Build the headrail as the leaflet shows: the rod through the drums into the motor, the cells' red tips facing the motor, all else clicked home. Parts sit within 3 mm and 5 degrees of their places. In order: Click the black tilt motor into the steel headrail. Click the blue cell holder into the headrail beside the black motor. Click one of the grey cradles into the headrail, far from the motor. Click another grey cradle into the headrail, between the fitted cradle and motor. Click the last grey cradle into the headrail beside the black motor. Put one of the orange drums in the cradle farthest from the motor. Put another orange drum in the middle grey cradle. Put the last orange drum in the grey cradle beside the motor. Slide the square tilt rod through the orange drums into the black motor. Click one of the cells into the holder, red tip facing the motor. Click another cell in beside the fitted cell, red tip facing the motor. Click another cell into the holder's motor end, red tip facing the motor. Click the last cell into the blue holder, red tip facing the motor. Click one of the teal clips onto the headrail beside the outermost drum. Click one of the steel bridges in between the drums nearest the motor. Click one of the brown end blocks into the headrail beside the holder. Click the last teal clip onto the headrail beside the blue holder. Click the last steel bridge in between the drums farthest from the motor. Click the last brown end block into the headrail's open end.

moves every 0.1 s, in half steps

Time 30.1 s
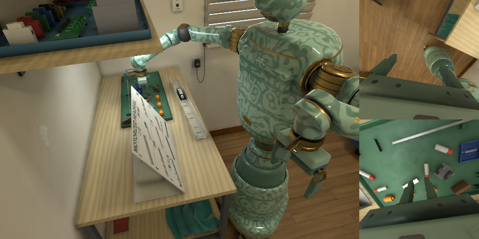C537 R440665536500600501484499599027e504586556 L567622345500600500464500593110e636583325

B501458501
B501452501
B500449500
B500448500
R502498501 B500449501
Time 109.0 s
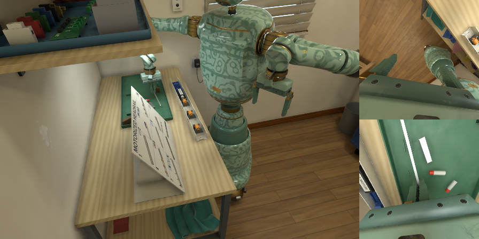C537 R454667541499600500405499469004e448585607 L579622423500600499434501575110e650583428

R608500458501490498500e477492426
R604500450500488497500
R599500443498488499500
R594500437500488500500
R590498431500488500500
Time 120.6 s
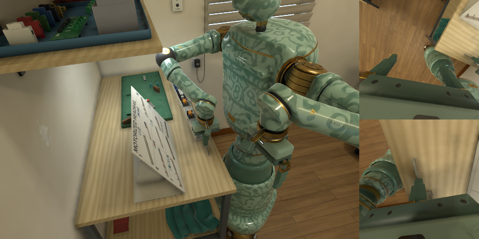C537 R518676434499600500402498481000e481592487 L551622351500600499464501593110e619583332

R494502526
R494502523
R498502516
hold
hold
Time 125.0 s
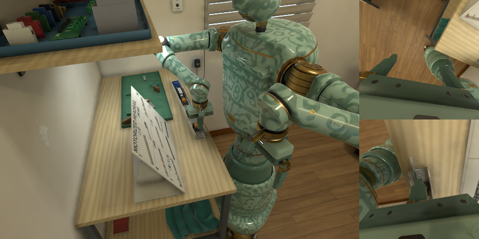C537 R514669454499600500402499481000e475585505 L551622351500600499464501593110e619583331

R497492523500500500507
R494488546
R490490564499500502507
R490496571500502500514
R489500575
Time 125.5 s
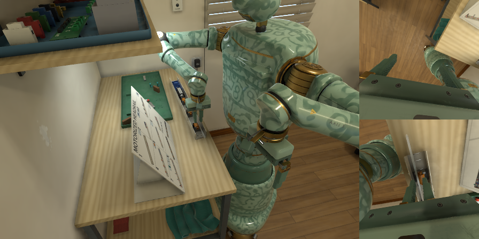C537 R513667467499600499402498482018e474583519 L551622351500600499464501593110e619583332

R489500568500502500500
R494498543
hold
R500500500
hold
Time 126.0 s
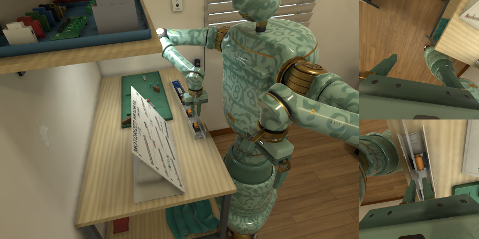C537 R511667476499600499402498482018e475582530 L551622351500600499464501593110e619583332

hold
hold
R500512500500500500492
R503522500
R502516501502502501500
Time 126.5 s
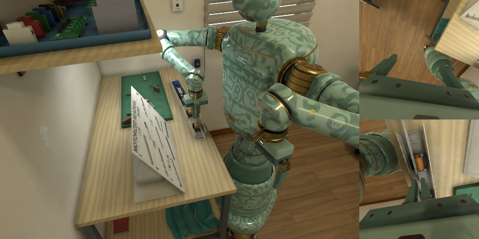C537 R511670476499600500402498482010e475584530 L551622351500600499464501593110e619583331

R502506501
R500508500500500500500
R500516500
R500514500
R500508500
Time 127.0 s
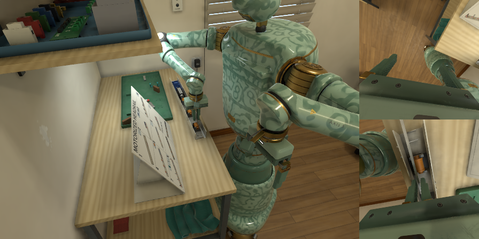C537 R511673476498600500402498483010e475587529 L551622351500600499464501593110e619583331

hold
hold
hold
R502498501500500500490
hold
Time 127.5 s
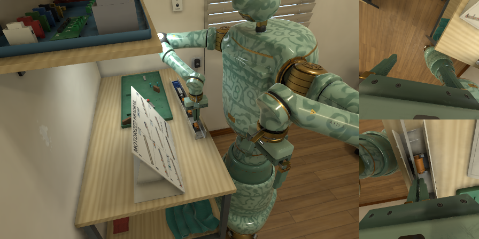C537 R511673476498600500401498483004e475587529 L551622351500600499464501593110e619583331

hold
R500500500
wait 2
R504484485
R506472467
R510478439500498500500
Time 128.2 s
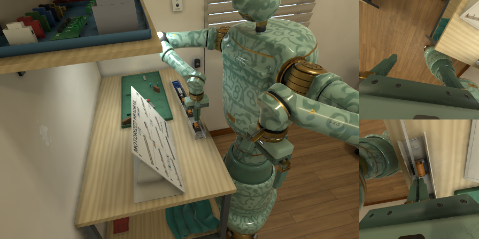C537 R512670471498600500401498483004e474585525 L551622351500600499464501593110e619583331

R512492415500496500500
R513498403501496498500
R515500410e510512416
R511500445
R504498483497498500500
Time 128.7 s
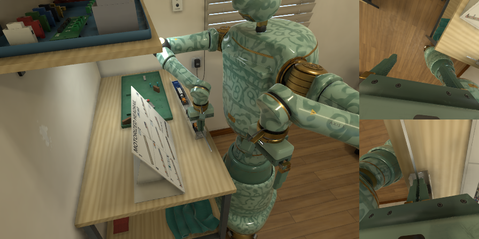C537 R515669450499600501402499481004e476586502 L551622351500600499464501593110e619583331

R500498500
hold
R502500494
R512500453
R521500412
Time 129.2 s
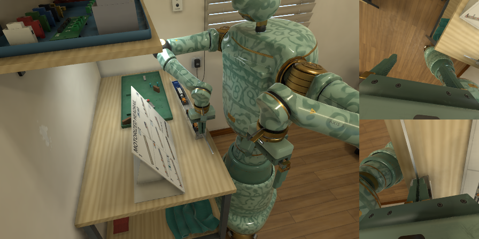C537 R516670444499600500402499480004e477586499 L551622351500600499464501593110e619583332

R528500392
R529500387497500500500
R529500390
R528500392
R524510406
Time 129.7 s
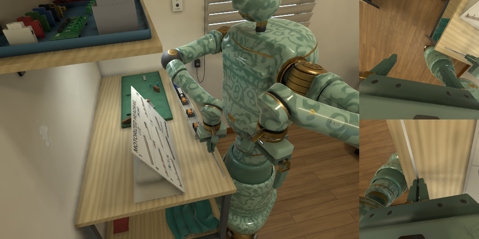C537 R523670414499600500402499480004e489589473 L551622351500600499464501593110e619583331

R520520427496500502500
R508524461
R501524493
R497516513
R495506522
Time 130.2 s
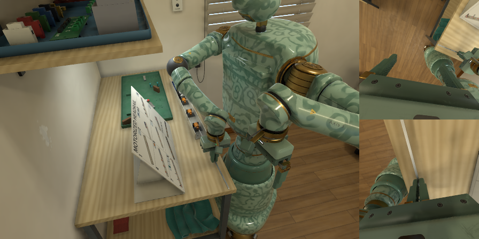C537 R525676408498600499402498480004e494595467 L551622351500600499464501593110e619583332

R493500525
R493500525
R493500525
R496498525
hold
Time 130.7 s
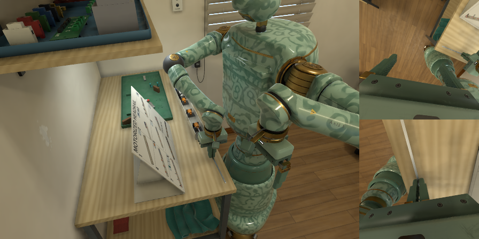C537 R523676415498600498402498480004e490594472 L551622351500600499464501593110e619583332

R499500504
hold
hold
R492498532
R484498564
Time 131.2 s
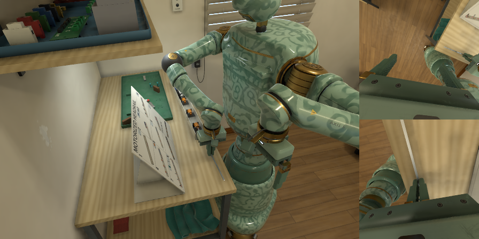C537 R522676419498600498402498480004e489593474 L551622351500600499464501593110e619583332

R480498576
R481500575
R484500572
R485498567e474498558
R488498554e481500546
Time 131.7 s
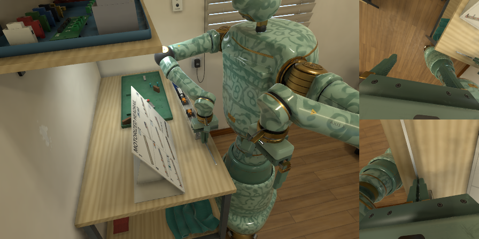C537 R517676438498600498402498480004e480591490 L551622351500600499464501593110e619583332

R491500537
R493500528
R494498526501500498500
R496498517
R499500507
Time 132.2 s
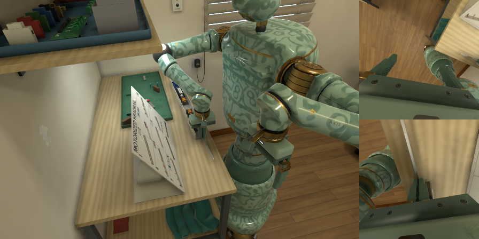C537 R516676445499600499402499480004e477591497 L551622351500600499464501593110e619583332

hold
hold
R494498523
R488498547502502501500
R486500556
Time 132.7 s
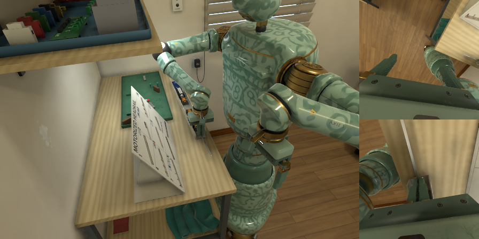C537 R514676451498600499402498481004e476590501 L551622351500600499464501593110e619583332

R489500552
R494500533
R497500513500500500514
R499500504500500500512
hold
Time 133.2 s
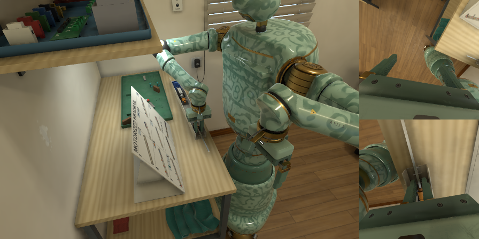C537 R513676457498600499402498481016e475590509 L551622351500600499464501593110e619583332

hold
R502500494
R510500462
R518500430
R523500413
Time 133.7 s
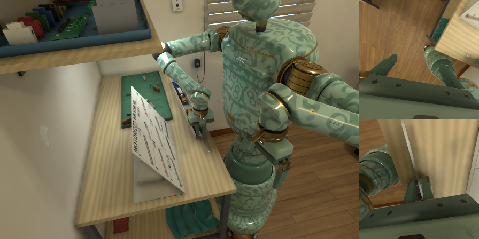C537 R515676447498600499402498481016e476590501 L551622351500600499464501593110e619583331

R524500412502500501500
R523498413
R520498417
R517500434
R513500454
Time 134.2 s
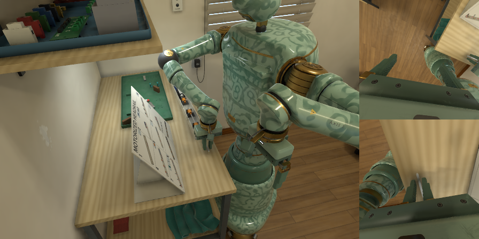C537 R520677426498600500402498481016e484592480 L551622351500600499464501593110e619583331

R506498477
hold
hold
hold
R501500498
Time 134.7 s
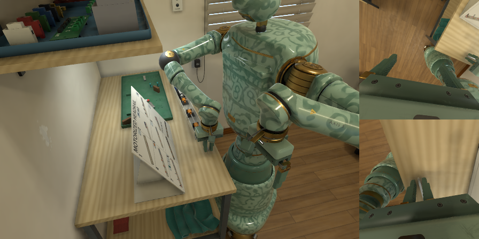C537 R521676424498600500402498481016e486592478 L551622351500600499464501593110e619583332

R501500496500500500484
hold
hold
hold
hold
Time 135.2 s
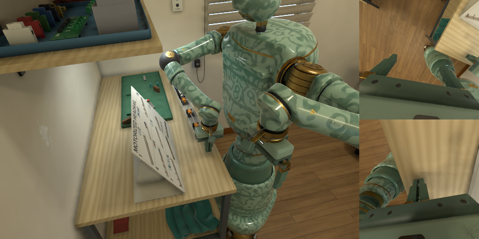C537 R521676423498600500402498481004e486592478 L551622351500600499464501593110e619583332

hold
R493500528
R488498554498500499500
R486498563
R488500557
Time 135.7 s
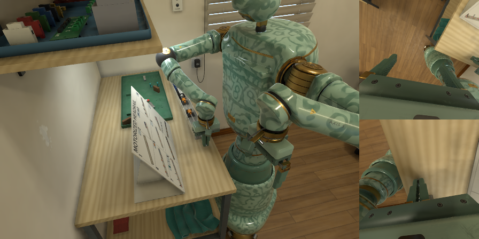C537 R518676434498600499402498480004e482591485 L551622351500600499464501593110e619583332

R489500542
R493498531
R494498526
R496500525
R498500516
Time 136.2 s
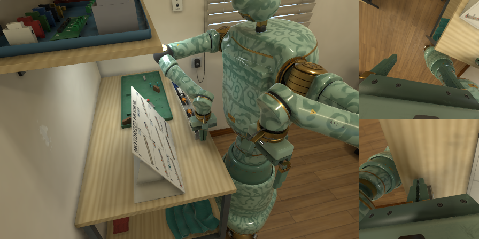C537 R516676442499600499402498481004e478590493 L551622351500600499464501593110e619583332

hold
hold
R495498519
R490498538e490502535
R489500545
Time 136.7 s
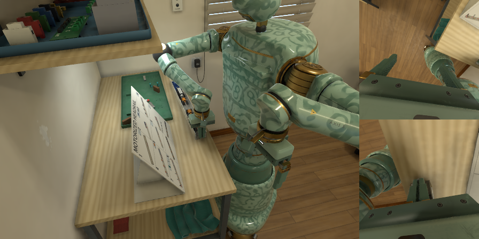C537 R515676447499600499402498481004e477590498 L551622351500600499464501593110e619583332

R490500541
R492498532
R494500523
R495500519
R497498520
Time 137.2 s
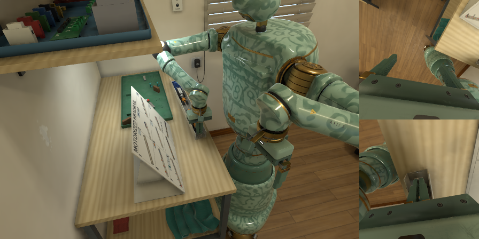C537 R513676455499600499402498481004e475590506 L551622351500600499464501593110e619583332

R498498519
R496500517
hold
hold
hold
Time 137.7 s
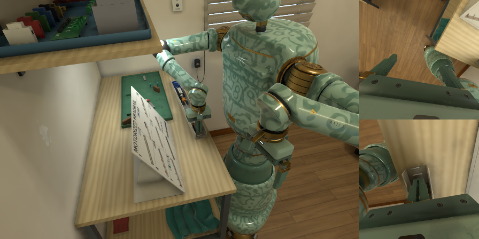C537 R513676457499600499402498481004e475590509 L551622351500600499464501593110e619583332

R500498503500500500514
R500498503500500500512
hold
hold
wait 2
R500468500
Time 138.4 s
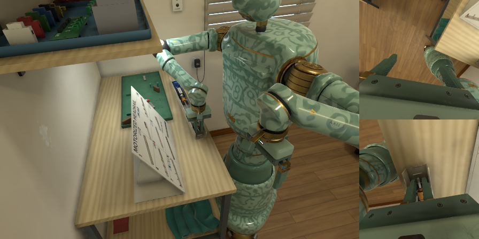C537 R513676458499600499402498481016e475590509 L551622351500600499464501593110e619583332

R497442508502496501500
R482452542500474500500
R463476578498450499503
R453490598497438498500
R450494601498434499500
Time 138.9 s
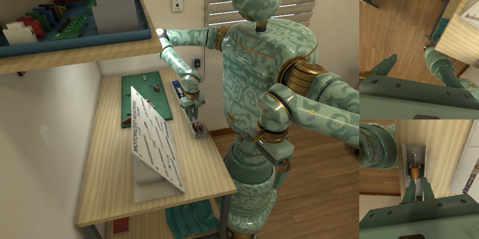C537 R506667472500600497413499451019e475582531 L551622351500600499464501593110e619583332

R452496602498432499500
R450496601497432500503
R446498597497430500500
R439498589497426500500
R423498561497424500500
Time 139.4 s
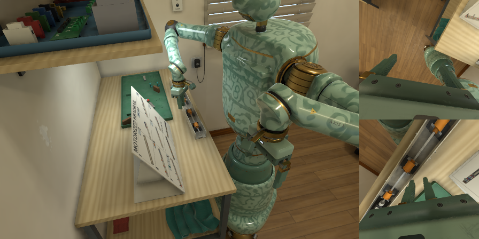C537 R492666499503600495462497408022e491583567 L551622351500600499464501593110e619583332

R408500529496424502500
R397502495496428502500
R392500472496430502500
R390498461493430502500
R393500458493432502500
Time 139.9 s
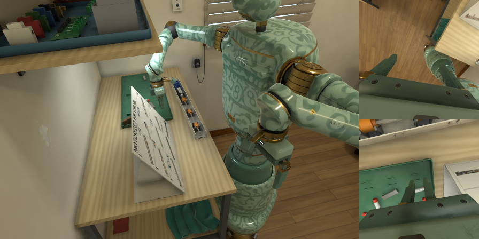C537 R464665498507600494529492405022e487583562 L551622351500600499464501593110e619583332

R392500455493434502500
R397500456492436504500
R413500464493446505500e473514438
R436500475495460503500e480510448
R466500485498478503500
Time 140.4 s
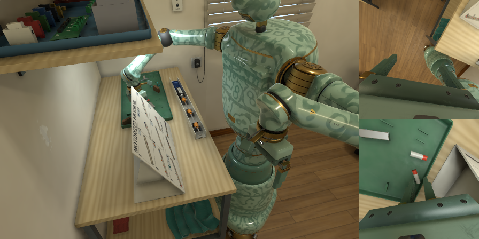C537 R439665489510599493573488433022e478588544 L551622351500600499464501593110e619583331

hold
hold
hold
R502526501500500500500
R503552502
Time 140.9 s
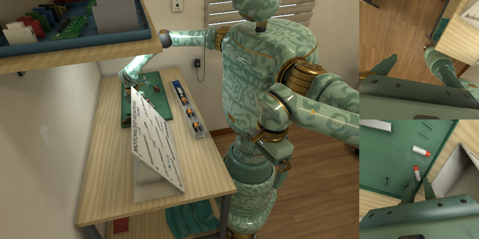C537 R438668488509599493576488436022e478589543 L551622351500600499464501593110e619583331

R503560502
R503548502
R502528501
R501512498
hold
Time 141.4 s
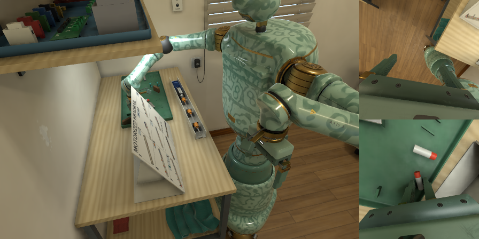C537 R439679489509599493576488436022e478595541 L551622351500600499464501593110e619583331

hold
R502498501500498500478
hold
R500498500500500500500
hold
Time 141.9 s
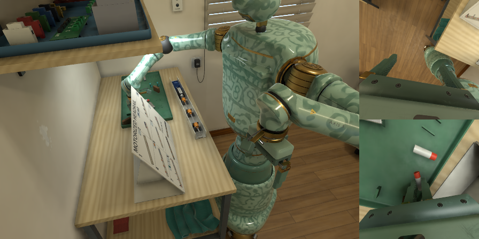C537 R439679489509599493576488436013e478595541 L551622351500600499464501593110e619583331

hold
hold
R500464503
R504430511501506498500e504456524
R520436542502526494500e512454546
R535462574504548488500
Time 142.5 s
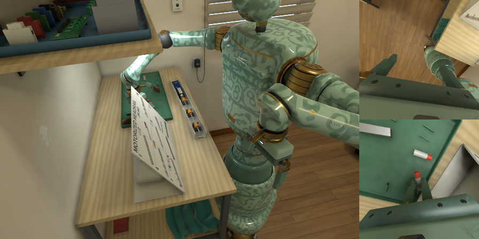C537 R440668493510599493570488430013e479588547 L551622351500600499464501593110e619583332

R544484596507562485500
R546498606511568483500
R548502607514570483500
R549502608515570484500
R549502608517570485500
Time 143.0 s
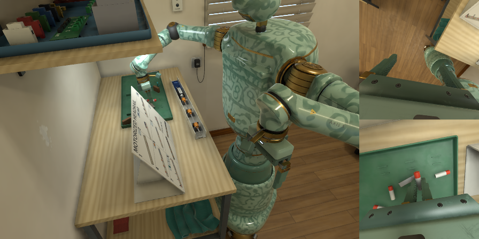C537 R453666520518598493514490401013e492585569 L551622351500600499464501593110e619583332

R549504608520570485500
R548502607521568486500
R548502610524568486500
R550502611526568487500
R548502610529566490500
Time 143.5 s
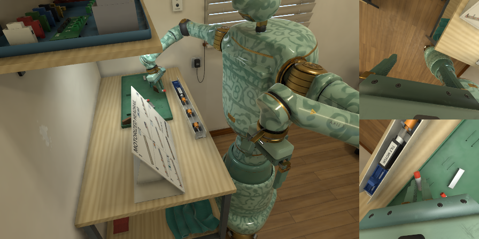C537 R466667549527596496451510414013e509587584 L551622351500600499464501593110e619583332

R548504610532564489500
R548504610533564488500
R548502610534564489500
R546502606535562492500
R539502590531550494500
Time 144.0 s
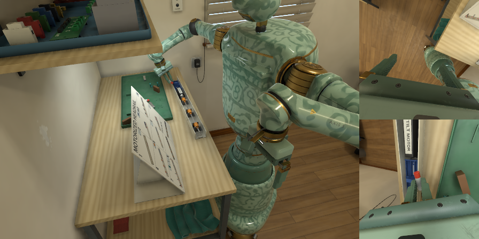C537 R480668578536593506414536463013e523589592 L551622351500600499464501593110e619583332

R529500566522536495500
R515500535512520497500
R507500511
hold
hold
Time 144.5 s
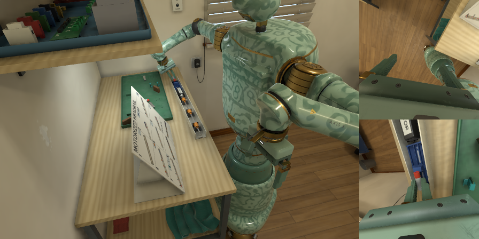C537 R484668587540591509411541482013e527589593 L551622351500600499464501593110e619583332

R505504507
R510508513
R515510517501500498500
R514510514
R509506507
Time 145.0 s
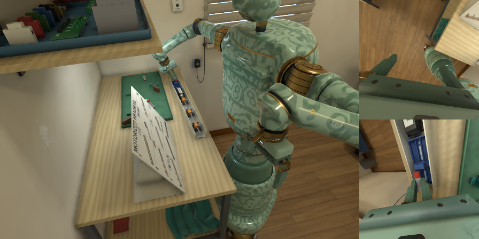C537 R487670590541591509411542482013e528589593 L551622351500600499464501593110e619583332

R503502502
R502512501
R503522500
R504518495
R505510494
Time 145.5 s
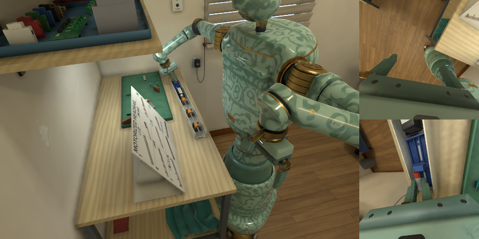C537 R487674590541591509411542482013e527589593 L551622351500600499464501593110e619583332

R504506495
R502506497500500500514
R502504497498500499503
hold
R500500500
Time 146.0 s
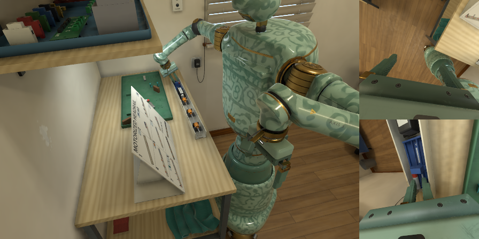C537 R488675589541591509411542482016e527589593 L551622351500600499464501593110e619583331

hold
hold
hold
hold
hold
hold
R501500498
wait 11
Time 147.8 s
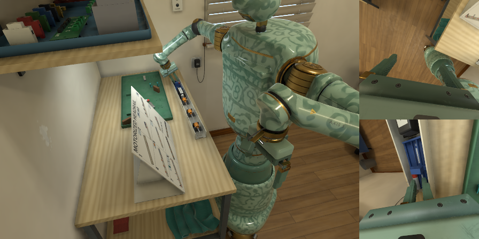C537 R488675589541591509411542482016e526589593 L551622351500600499464501593110e619583332

R506500502
R512496502
R507492501
R497488500499502504503
R493492499494502523500e557512512
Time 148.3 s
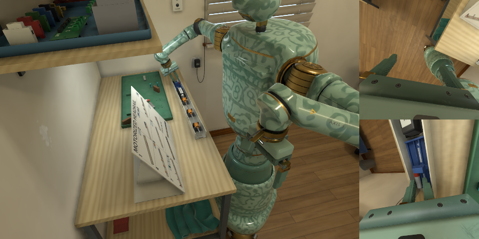C537 R488673589538592508410539482019e529589594 L551622351500600499464501593110e619583332

R493498499489502545500
R494498498486502556500
R494498498486502553500
R495504496491500534500e571532498
R498512496
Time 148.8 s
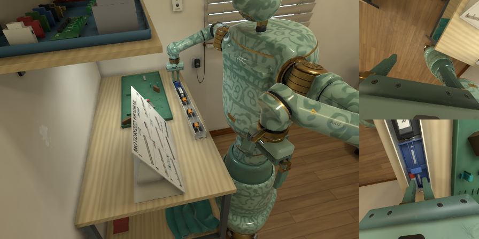C537 R487675588500600499402500481019e554596596 L551622351500600499464501593110e619583332

R500516497
R500516497
hold
R501506498
hold
hold
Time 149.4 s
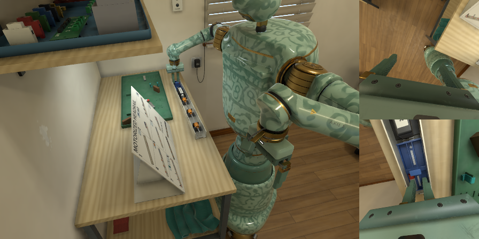C537 R487676588500600500402500481019e554597596 L551622351500600499464501593110e619583332

R501472498
R495444493497502500503
R462450474500512500500e463486501
R423474452501520498503e414488498
R399490437500524497500
